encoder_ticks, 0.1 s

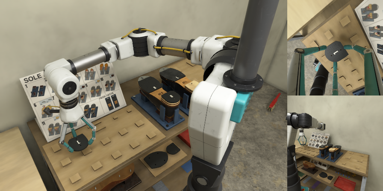R joints 83 8 -89 82 -99 89 -21, 484 129 94, 2 0 -100, 8 -100 0, 69, tips 0 -40 199, 36 21 199, -36 21 199. Torso joints 364. Base. Camera -67 510 823, 42 -66 -62, -84 -54 0
2997,2137,1040,2982,918,3056,1813,69,0,-40,199,36,21,199,-36,21,199,364,0,0,2048

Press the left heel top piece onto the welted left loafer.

3024,2234,1059,3117,953,3093,1844,54,0,-24,195,13,7,194,-12,7,194,364,0,0,2048
